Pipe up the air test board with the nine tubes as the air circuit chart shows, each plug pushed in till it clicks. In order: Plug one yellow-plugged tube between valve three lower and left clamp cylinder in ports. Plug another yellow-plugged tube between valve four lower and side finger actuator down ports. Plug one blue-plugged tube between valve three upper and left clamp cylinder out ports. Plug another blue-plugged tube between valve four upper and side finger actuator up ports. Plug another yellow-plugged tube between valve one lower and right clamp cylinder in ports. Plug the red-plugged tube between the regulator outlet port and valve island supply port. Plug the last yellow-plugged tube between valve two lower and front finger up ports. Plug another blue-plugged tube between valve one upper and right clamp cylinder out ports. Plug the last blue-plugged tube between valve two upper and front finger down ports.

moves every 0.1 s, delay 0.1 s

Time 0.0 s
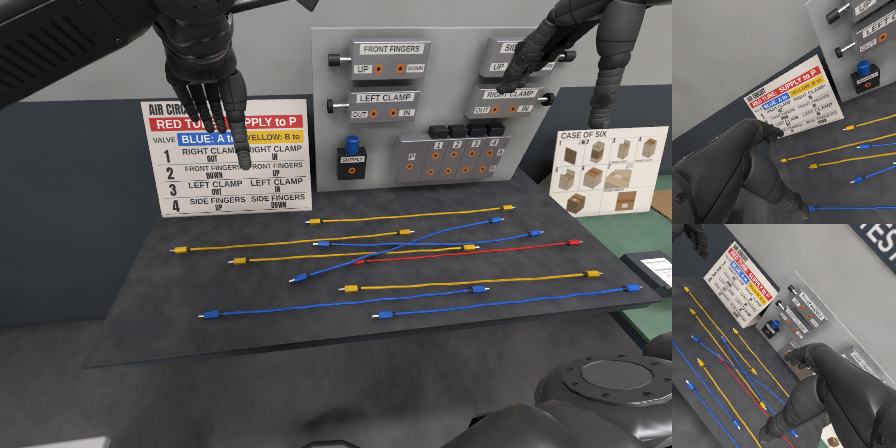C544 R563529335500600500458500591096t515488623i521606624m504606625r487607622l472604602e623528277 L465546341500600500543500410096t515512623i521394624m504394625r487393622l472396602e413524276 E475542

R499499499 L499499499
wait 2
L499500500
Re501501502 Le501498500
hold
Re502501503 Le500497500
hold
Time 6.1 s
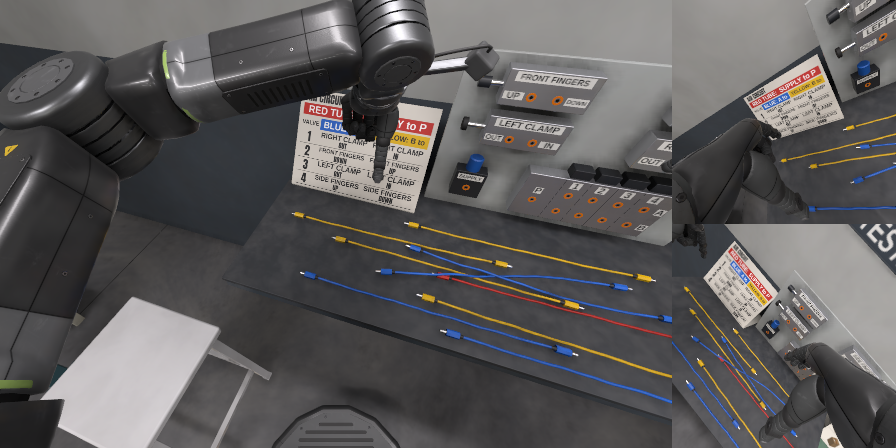C548 R602550304500600500501500600096t515488623i521606624m504602625r487605622l472604602e634540220 L516567351500600500500500400072t515512623i515395624m506456574r490460566l479461562e438534316 E500548

Ri496500500m502457456r503447447l507438468
Rm502480467r502475452l504460454 Ll500500498
Rm501495486
Rm500499493l501500485
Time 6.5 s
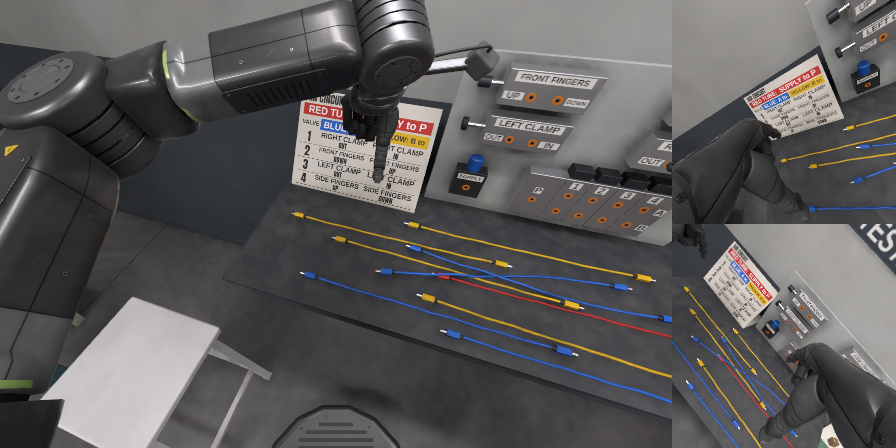C548 R602550304500600500501500600072t515488623i516605624m506544582r490539574l478538578e634540220 L516567351500600500500500400072t515512623i515395624m506456574r490460566l478461560e438534316 E500548

Ri500497501m500500495r500500498l501500494 Li500503501
R499507505500501498500t500506501i500489501l501500496 L495502504500500501500t500494501i500511501
R499520512500502494500t500511501i500484501 L488507511501501502500t500489501i500516501
R498530518499503491500t500512501i500486500 L483512517501501503500t500488501i500514500
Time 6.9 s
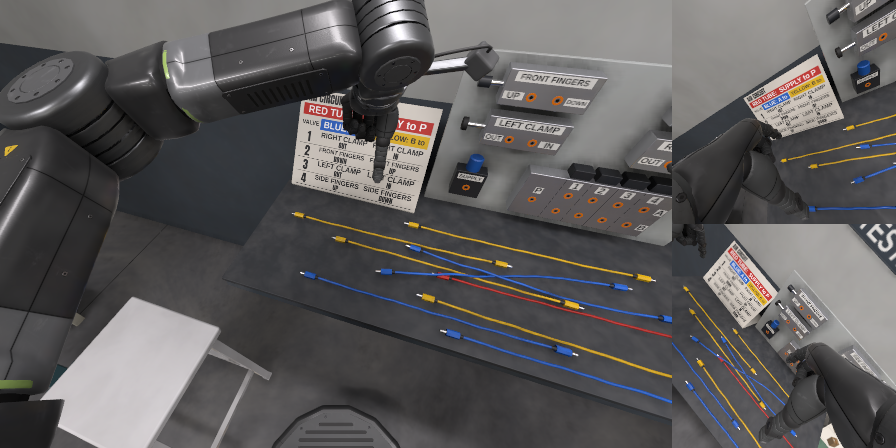C548 R602550305501600500501500600069t515489623i515601625m506543574r490540567l479539561e634540221 L515567352499600500500500400069t515511623i515399625m506456574r490460566l478461559e437534316 E500548

R498532519499503491500t500513500i500488500 L482514518501501504500t500487500i500512500
R498532520499504491500t500513500i500487500 L482515518501502504500t500487500i500513500
R499533519500504491500t500513500i500487500 L483516517501502504500t500487500i500513500
R499533519500504491500t500513500i500488500 L483517517501502505500t500487500i500512500
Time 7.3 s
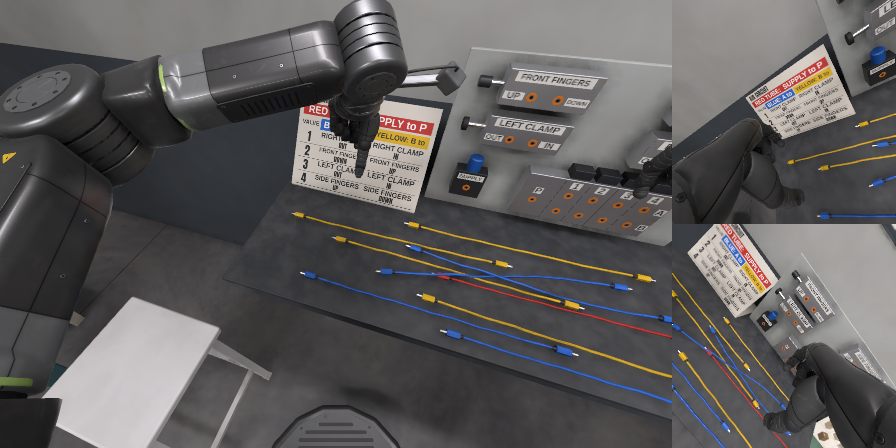C548 R603563312512599498506502600043t515505624i515583625m506543574r490540567l479539560e635542227 L509573358494600501498501400044t515495624i515417625m506456574r490460566l478461559e433537316 E500548

R499532518500503490500t500511500i500488500 L483518517501502506500t500489500i500512500
R498532518499503490500t500510500i500490500 L483519517502502506500t500490500i500510500
R498533519499504491500t500509500i500496500 L483521517502502507500t500491500i500504500
R499533519500504491500t500509500i500497500 L483523517502502507500t500491500i500503500e496506500
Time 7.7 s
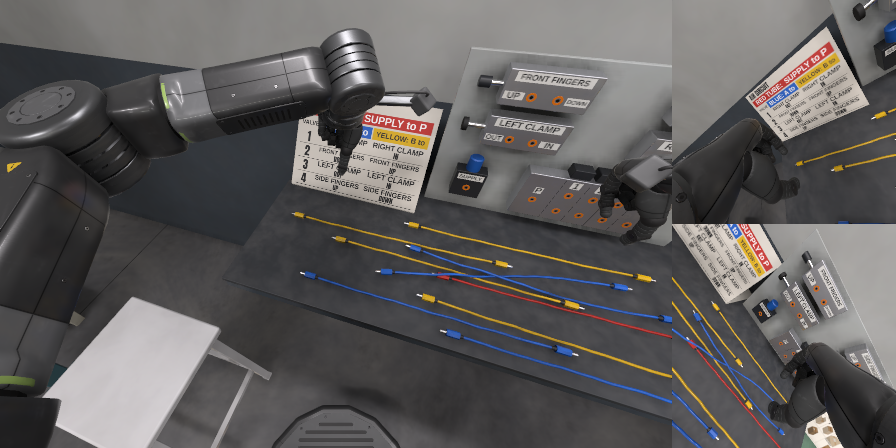C548 R603577320525597496511501599022t515519624i516568625m506543574r490540567l479539560e636549238 L502581366486599503495502400022t515481624i516432625m506456574r490460566l478461559e431541316 E500548

R499533518500504491500t500504499i500494499r500500499 L483524517502503507500t500496499i500506499r500500499
R499532518500503490500t501516496i502479494m500500498r500500497l500500498 L483524517502503508500t501484496i502521494m500500498r500500497l501499498
R499533518499503490500t500502500i499500500m500500501r500501500l501500500 L483526516502503509500t500498500i499500500m500500501r501500500l501500500
R499532518499503491500t501510498i501493498m500500499r500501499l500500499 L484527515503503509500t501489498i501507498m500500499r500500499l501500500
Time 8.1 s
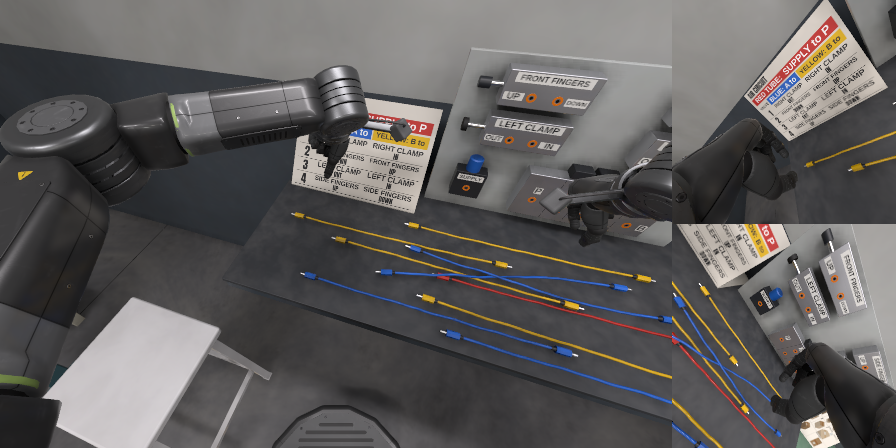C548 R604592328537593493516501599008t515528623i516560624m506543574r490540566l479539559e634561250 L495591374476597506491504401009t515472623i516440624m506456573r490460565l478461559e430544316 E500548

R499532518500504491500t499495502i498511503m500500501r500500501l500500501 L484528515503504509500t499505502i498489503m500500501r500500502l500500501
R499532517500504491500 L484529515503504510500
R499532517500503491500i499508502m500500501e487522520 L484530516503504510500i499492502r500500501e507511501
R499531517499503491500e487520519 L485530515503503510500
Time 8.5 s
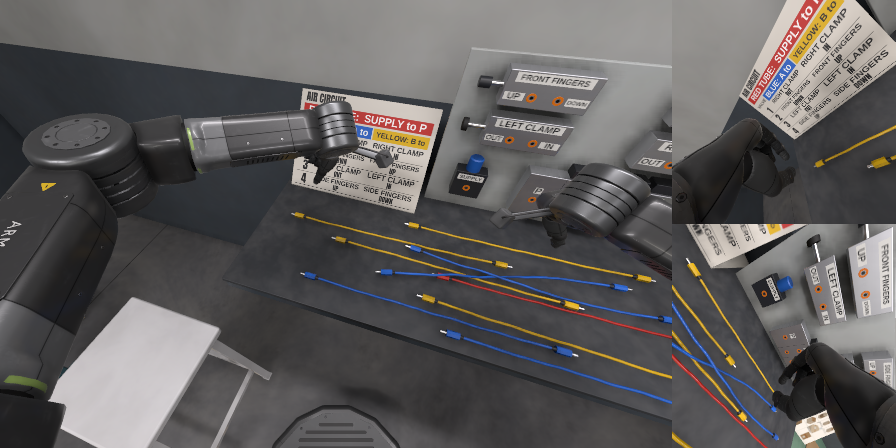C548 R605605335548587490522500598006t515531624i515561625m506543574r490540566l478539559e630572259 L488603380464593511485506401007t515469624i515438625m506456574r490460566l479461559e430549316 E500548

R499529517500503491500 L485530514503504510500
R499529516500503491500 L486531514502504511500
R499529516500503492500 L486532514502504511500
R499528516500503492500 L486531514503504511500
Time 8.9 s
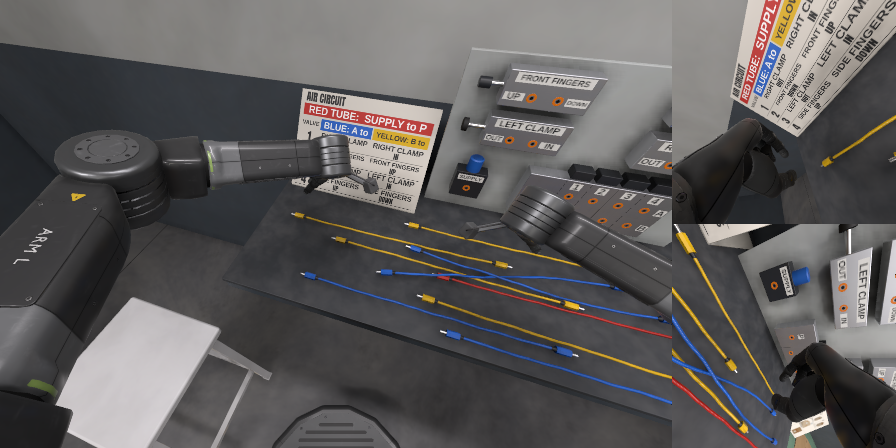C548 R605618342557581486526498597010t515529624i515565625m506544574r490540566l478539559e624581267 L482616387451586516479506402011t515471624i515435625m506456574r490460566l479461559e433555317 E500548

R499527515500503492500 L486532513504504511500
R499527515500502492500 L486533512503504511500
R500527515500502493500 L486533512503504511500e516519498
R500519510500502495500 L490524509502503508500
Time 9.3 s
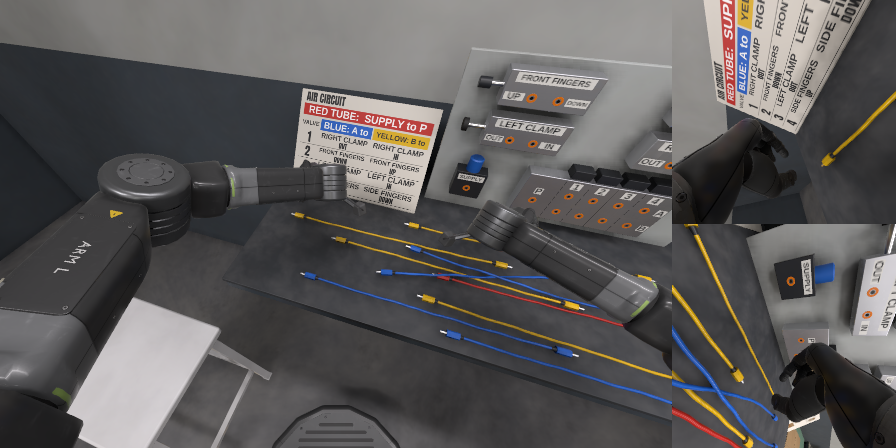C548 R606630349565574483530496595010t515529624i515565625m506544574r490540566l478539559e617589273 L476629393439576522473506404011t515471624i515435625m506456574r490460566l479461559e438563316 E500548

R499509504500501497500 L495511504502502504500
hold
L499498498
hold
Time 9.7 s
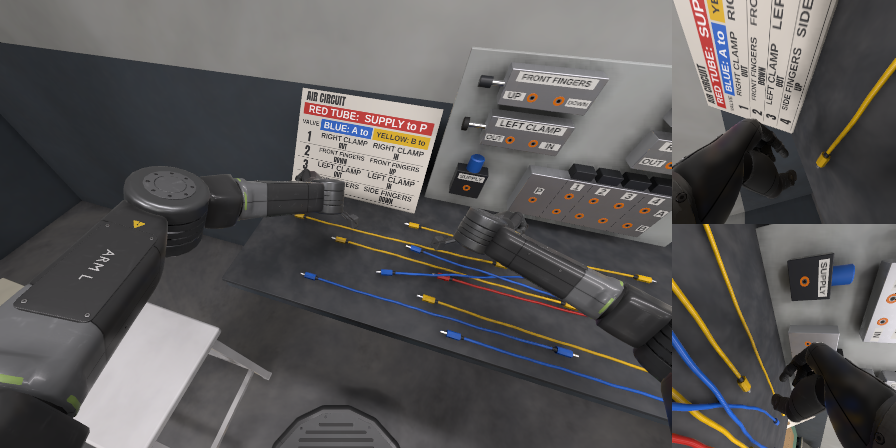C548 R606635352569570482531495595010t515529624i515565625m506544574r490540566l478539559e613592275 L474635396434571525470506405011t515471624i515435625m506456574r490460566l479461559e442567316 E500548

hold
hold
R499498499 L499499499
R499497499
L498498498
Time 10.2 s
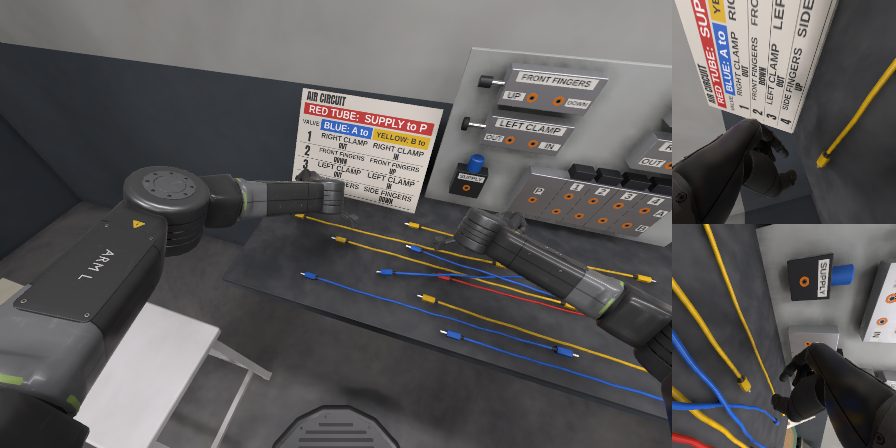C548 R606635352569570482531494595010t515529624i515565625m506544574r490540566l478539559e614592276 L474635396434571525470506405011t515471624i515435625m506456574r490460566l479461559e442567316 E500548

hold
hold
hold
hold
Le497511498
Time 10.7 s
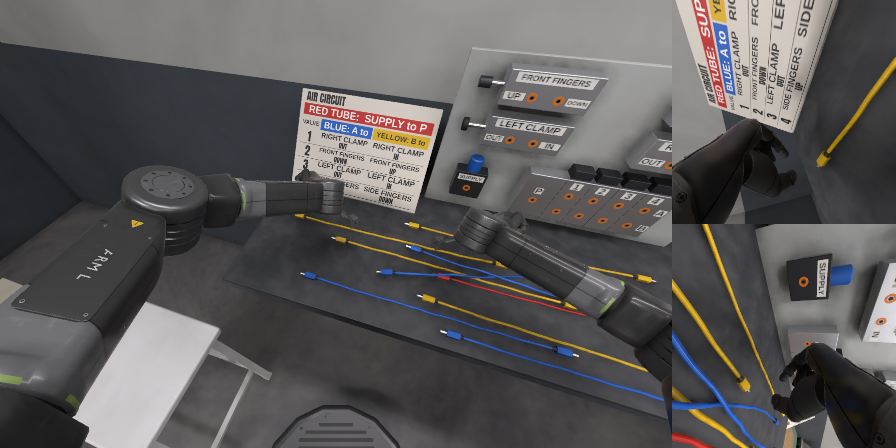C548 R606635352569570482531494595010t515529624i515565625m506544574r490540566l478539559e614591276 L473635396434571525470506405011t515471624i515435625m506456574r490460566l479461559e441566316 E500548

Le495520496
Le494525494
Le495524493
Le498525493
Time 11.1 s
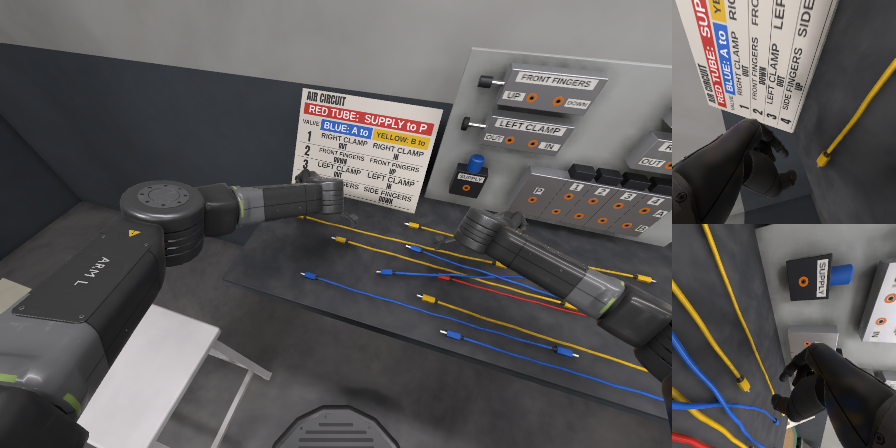C548 R606635352569570482531494595010t515529624i515565625m506544574r490540566l478539559e614591276 L474635396434571525470506405011t515471624i515435625m506456574r490460566l479461559e439573315 E500548

L499499499e499524492
Le501524491
Le503524491
Le505523490
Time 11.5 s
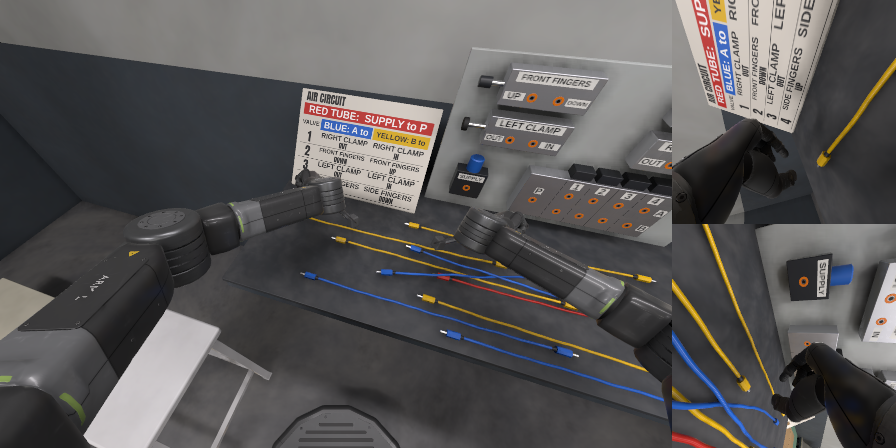C548 R606635352569570482531494595010t515529624i515565625m506544574r490540566l478539559e614592276 L473635396434571525470506405011t515471624i515435625m506456574r490460566l479461559e438582311 E500548

Le507522490
Le508521489
hold
hold
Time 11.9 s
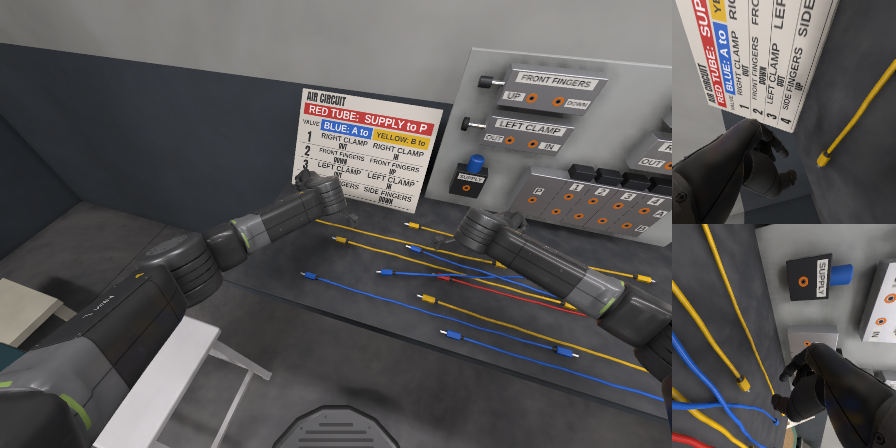C548 R606635352569570482531494595010t515529624i515565625m506544574r490540566l478539559e614592276 L473635396434571525470506405011t515471624i515435625m506456574r490460566l479461559e440592307 E500548

L499498500
hold
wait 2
R499511498 L499511499
R499522498 L498523499500501500500
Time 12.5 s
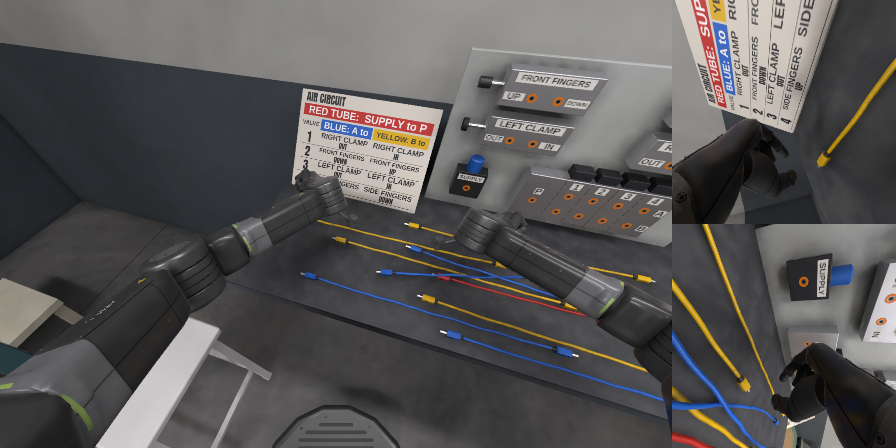C548 R606635352569570482531494595010t515529624i515565625m506544574r490540566l478539559e614592276 L473635396434571525470506405011t515471624i515435625m506456574r490460566l479461559e440593306 E500548

R499527498 L498528498
R499523499 L498524499
R499521498e496506500 L499521499
R499519498e497504501 L499519499
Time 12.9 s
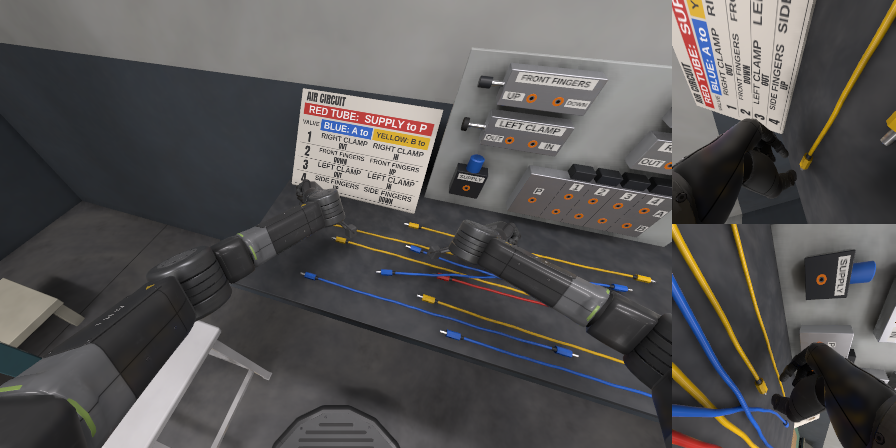C548 R606645352569570482531495595010t515529624i515565625m506544574r490540566l478539559e611595275 L473645396434571526469506405011t515471624i515435625m506456574r490460566l479461559e443596305 E500548

R499515499 L499516498
R499511499 L499511499
R499505499 L499505499
hold
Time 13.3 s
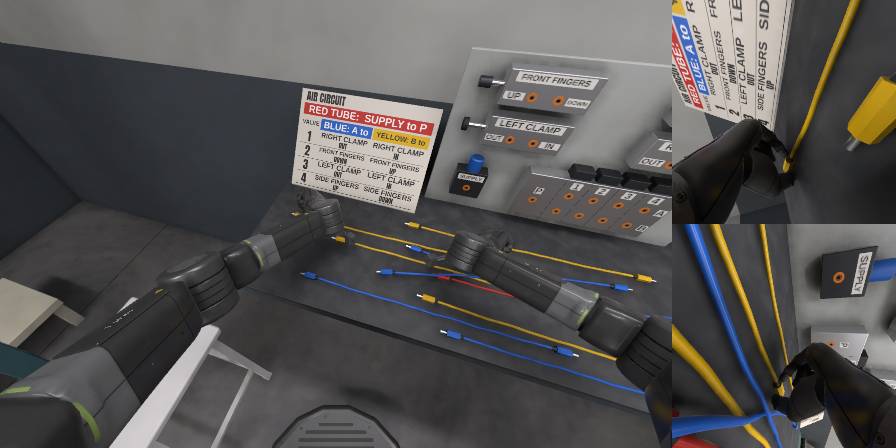C548 R606651352569570482531494595010t514529624i515565625m506544574r490540566l478539559e610597275 L473651396434571526469506405011t513471624i515435625m506456574r490460566l479461559e446597304 E500548

Rt502499500 L498502499500500500500t503501500
Rt503499500 Lt504501500
hold
R500500499t502504501i500496500 Lt503496500i500504500
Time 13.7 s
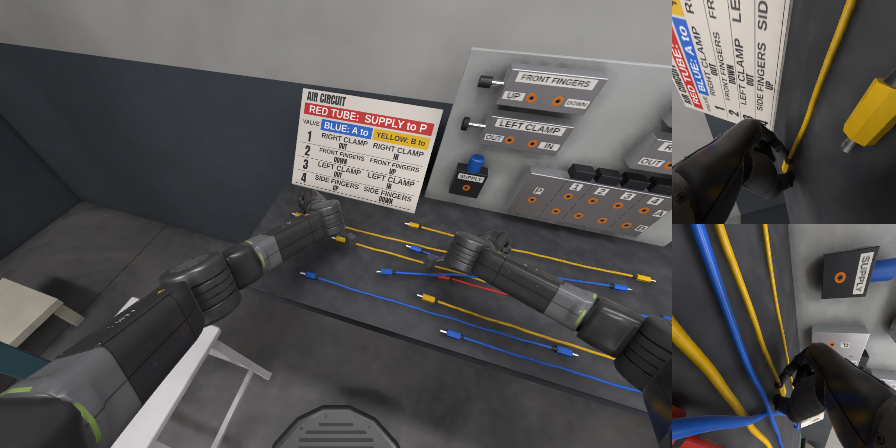C548 R606652352569570482531494595010t513529624i515565625m506544574r490540566l478539559e610597276 L473652397434570526469506405011t512471624i515435625m506456574r490460566l479461559e446597304 E500548

Rt502503501
Rt502504500i500495500 Li501505500
Rt503506500i501495500 Lt503496501i501506500
Rt503506500i501495500 Lt503496501i501506500
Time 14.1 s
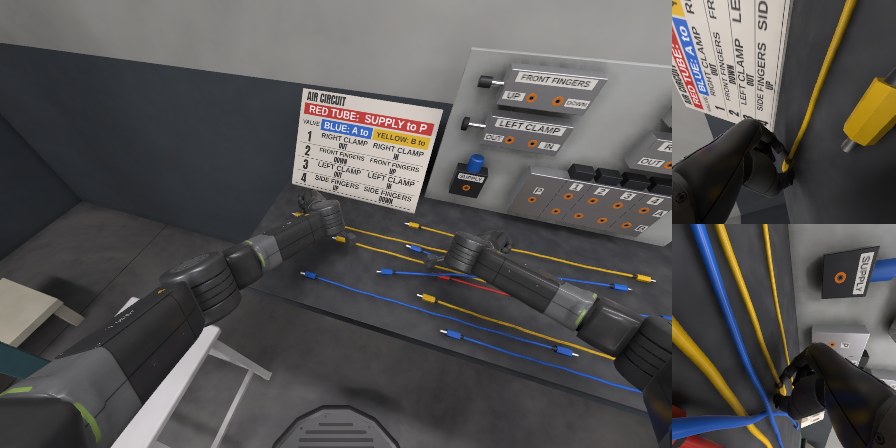C548 R606652352569570482531494595006t512531624i515561626m506543574r490540566l478539559e610597276 L473652397434570526469506405007t513469624i515437626m506456574r490460566l479461559e447597304 E500548

Rt503503500i501494500 Lt502496500i501507499
Rt503509497i501490497m500500499r500500499l501500499 Lt502493499i501508499
Rt504519493i503481492m500500497r500500497l501500497 Lt503496499i501505499
Rt505527488i505474486 Lt503487496i502514495m500500499r500500498l500500499
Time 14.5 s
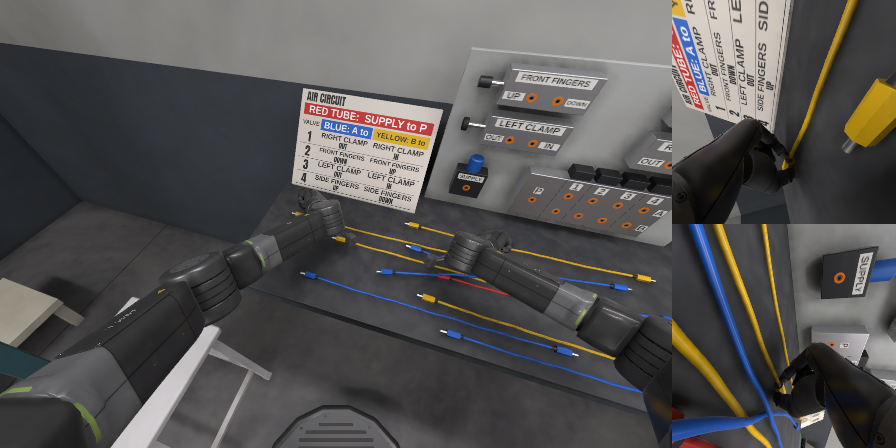C548 R606652352569570482531494595003t513533625i516558626m506544574r490540565l479539559e610597276 L474651397434570527468506405004t513467625i515441627m506456574r490460566l479461559e447597304 E500548

Ri505475488m500500497r500500497 Lt504478492i504523490m500500497r500500497l501500497
Rt504527489i505473488m500500497r500500497l501501498 Lt505472488i506529486
Rm500500497l501501498 Lm500500497r500500497
R499494499m500500497r500500497l501501498 L500499496t505475489m500500497r500500497l501500498
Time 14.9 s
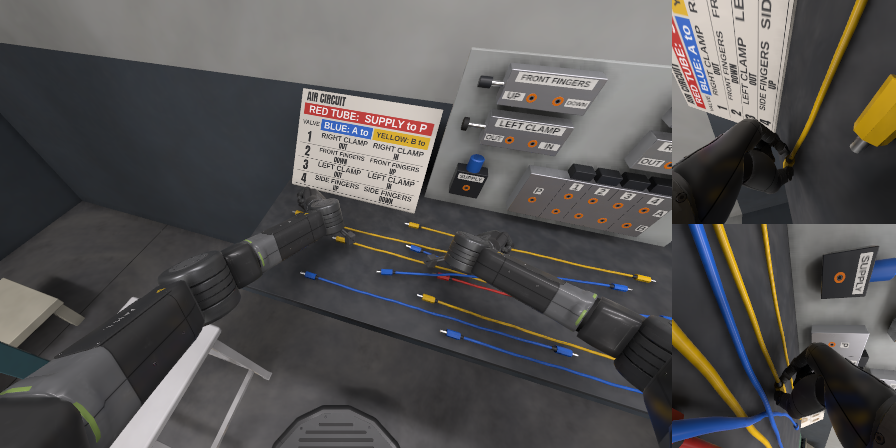C548 R606652352569570482531494595001t513535624i516558626m506544570r490540562l479540556e610597276 L473651397434570527469507405000t512464624i518441626m506456571r490460563l479461557e446597304 E500548

R498482498i505473487m500500497r500500497l500500498 L498485496t507475490m500500497l501500498
R497473496t505523491i504476489m500500497l500500498 L497474492t507477491i505525489m500500497r500500497l500500498
R496472492t505516495i502484493m500500497r500501497l500500498 L495472485t506485495i503517493m500500497r500500497l500500498
R495477488t505512496i502487495m500500497l500501498 L492477477t505486496i502515495m500500497l500500498
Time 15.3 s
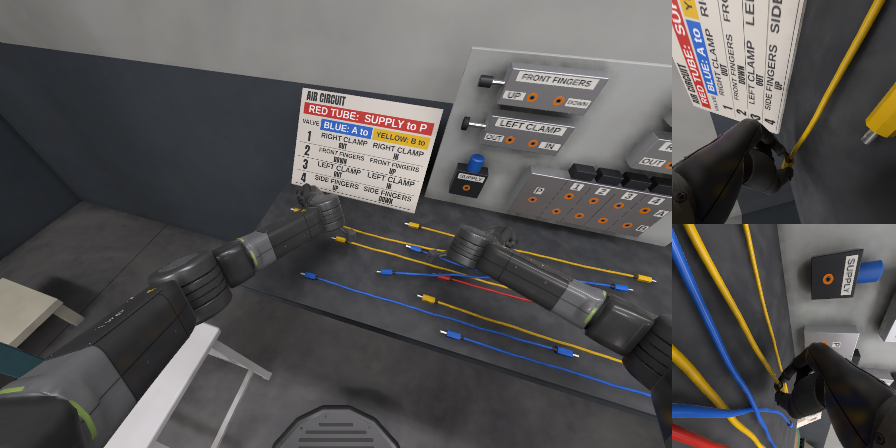C548 R605645351569571482531494595001t512535624i517558626m506544567r490540559l479540553e611595275 L473645394434571526469506405001t512465624i516442626m506456568r490460560l479461554e442597304 E500548

R495480485m500500497 L490481472t505484495i503518493m500500497r500499497l500499498
R494484483t504513496m500501498r500501499 L489485467t504480493i504520492m500500497
R493487482m500501498r500501499l500501499 L488487463t503477491i504522490l500499499
R494491485 L489491470t503474490i504525489m500499498r500499499l500499499
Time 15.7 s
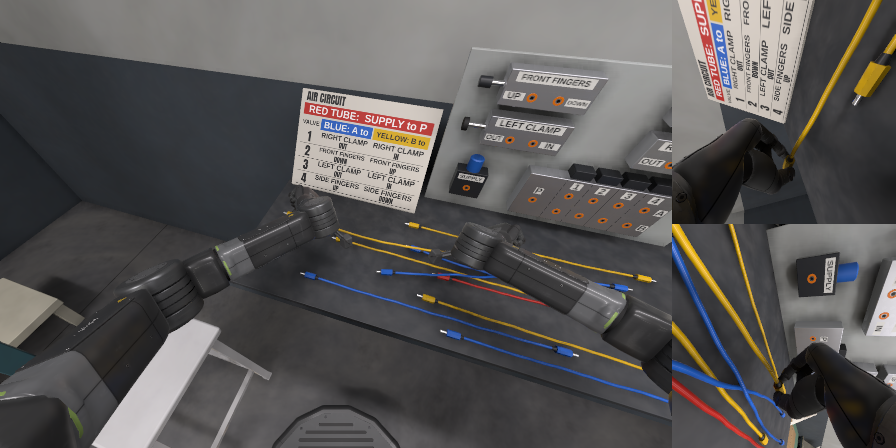C548 R603638345569570482531494595003t514534624i517558626m506545563r490541557l478541551e615593273 L469638383434571526468506405002t514466624i518442626m506456564r490459557l479460552e431599301 E500548

L493495483t504473489i502527487
R499498497r499502500 Lt506473489r499499499l500499499
Lt507480493i502520491r499499499
Lt507487496i502513495
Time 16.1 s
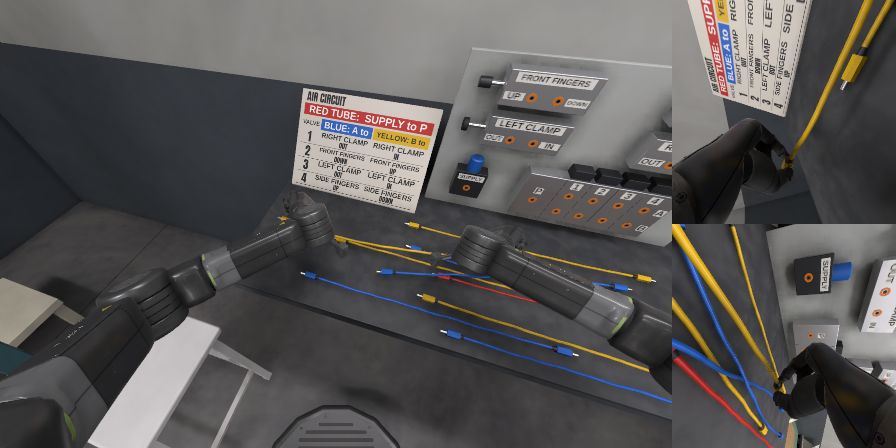C548 R602636342569570482531494595003t514534624i517558626m506545562r490542556l478542551e616592272 L467636377434571526469506405002t512465624i516442626m506455563r490458556l478459551e425601299 E500548

R499498499 Lt506487496r500498499
hold
Lt501486496 B501497498
B502491494
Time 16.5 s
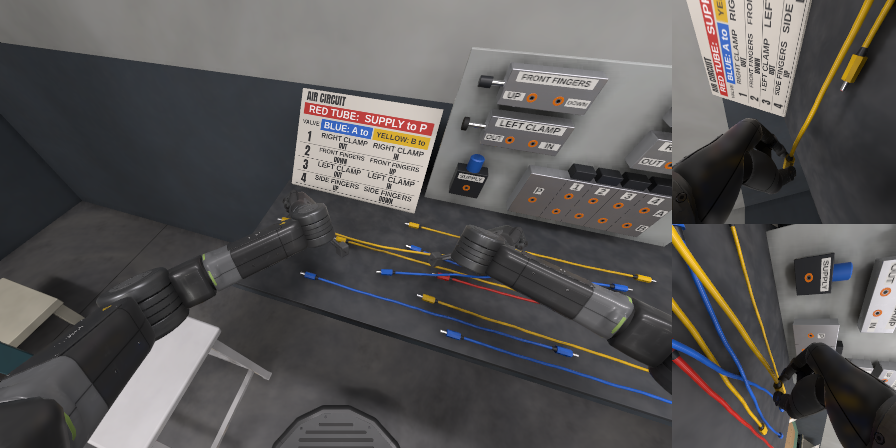C548 R602636342569570482531494595003t514534624i517558626m506545562r490543556l478542551e616592272 L467636377434571526469506405003t516466624i516442626m506455563r490457555l478458551e425601299 E500548

B504483489
R503500500500500501500 B506474483
B507466478
B508459473
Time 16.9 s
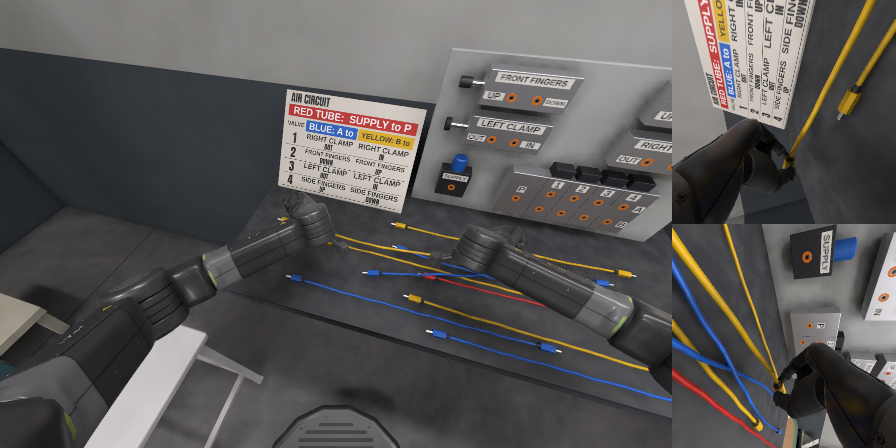C548 R603636343569570482531494595003t514534624i517558626m506545562r490543556l478542551e615592272 L468637377434571526469506405003t515466625i516442626m506455563r490457555l478458551e424601298 E500548

B510453469
R500499498 B511448465
B511444462
Lt500486495 B512440460
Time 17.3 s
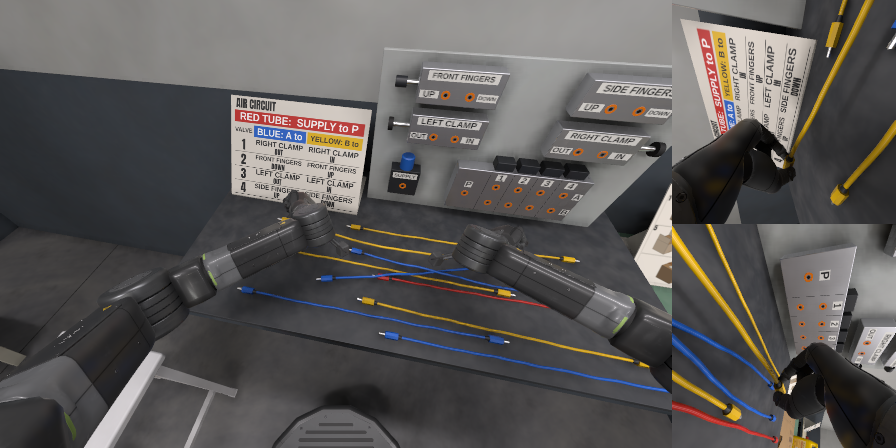C548 R603636342568571482531495595003t514534624i517558626m506545562r490543556l478542551e613592272 L468636377434571526469506405003t515466625i516442626m506455563r490457555l478458551e422601297 E500548

B513437458
B513437458
B512436458
B512438459
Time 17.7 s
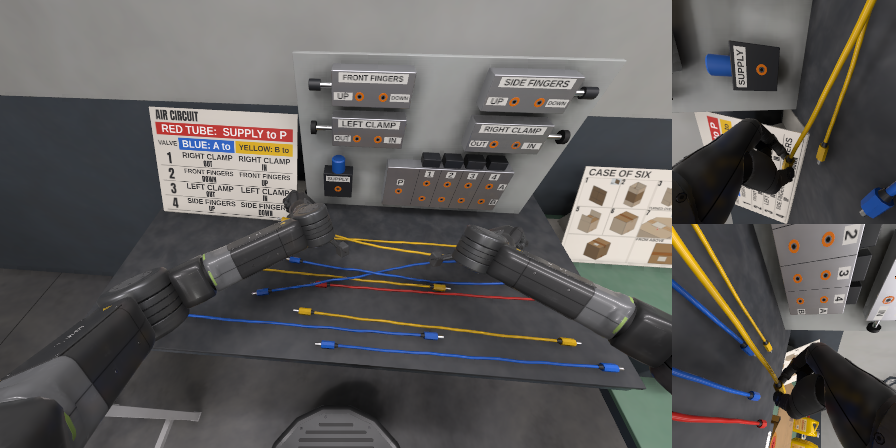C548 R602637342568571482531495595003t514534624i517558626m506545562r490543556l478542551e612592272 L467636377434571526469505405003t514466624i516442626m506455563r490457555l478458551e421601296 E500548

B512441461
B511445463
B510449467
B509454470
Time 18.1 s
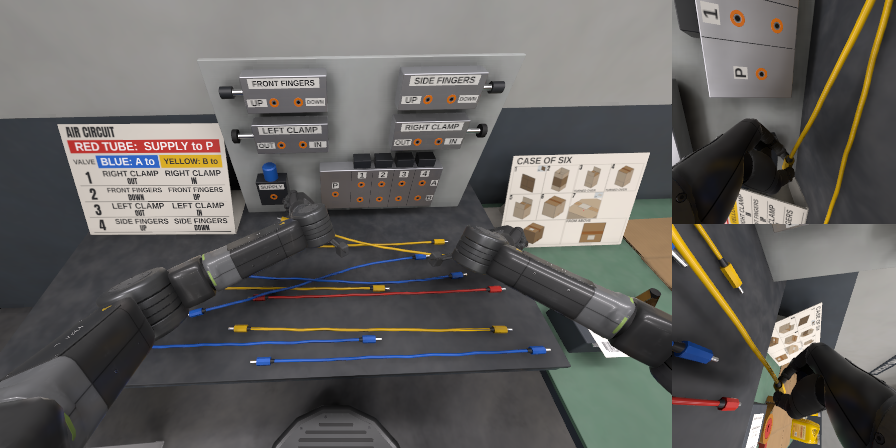C548 R602637342568571482531495595003t514534624i517558626m506545562r490543556l478542551e612592272 L467636377434570526469506405003t513466624i516442626m506455563r490457555l478458551e420601296 E500548

B508462474
B507469479
B506477485
B504485490
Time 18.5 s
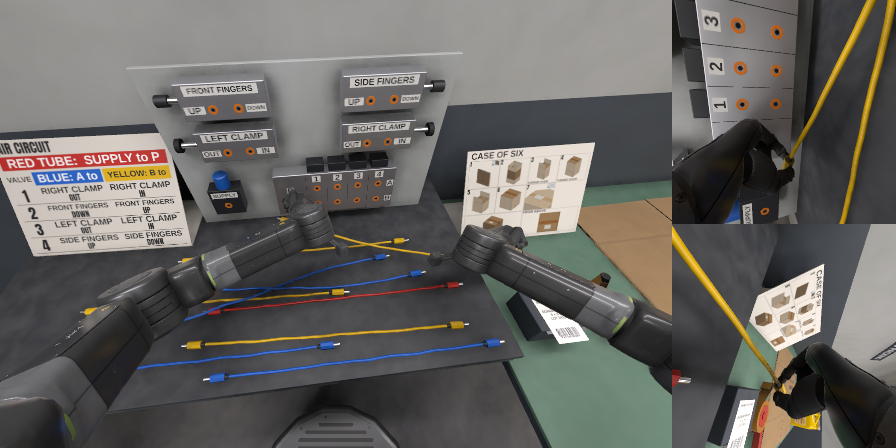C548 R601637342568571482531495595003t514534624i517558626m506545562r490543556l478542551e613592272 L466636377434570526469506405003t513466624i516442626m506455563r490457555l478458551e422601297 E500548

B501493495
hold
hold
hold
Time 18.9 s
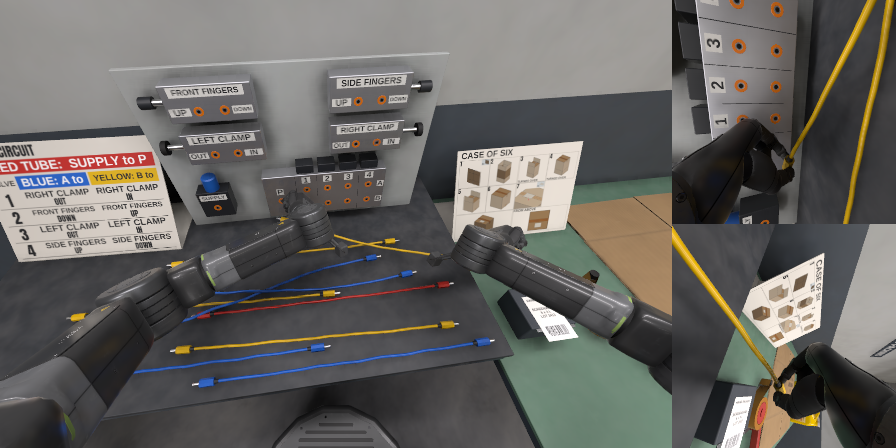C548 R602636342568571482531495595003t514534624i517558626m506545562r490543556l478542551e616592272 L467636377434571526469506405003t513466624i516442626m506455563r490457555l478458551e424601298 E500548

hold
hold
hold
hold
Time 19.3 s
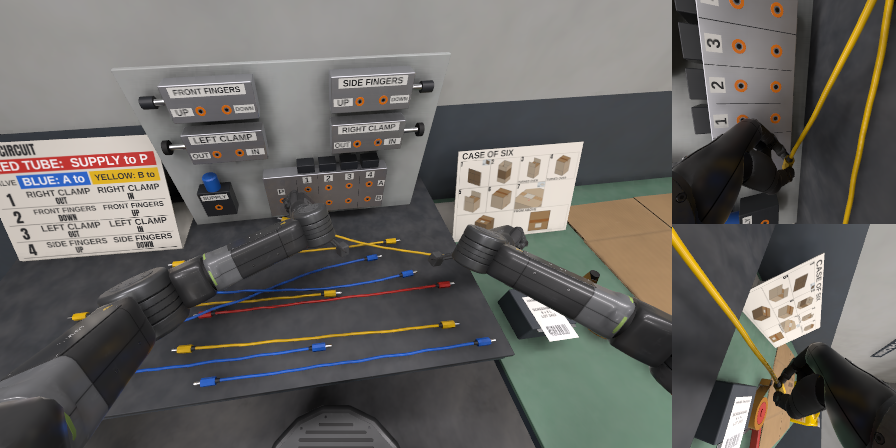C548 R602636342568571482531495595003t514534624i517558626m506545562r490543556l478542551e616592271 L467636377434571526469506405003t513466624i516442626m506455563r490457555l478458551e425601298 E500548

hold
hold
hold
hold
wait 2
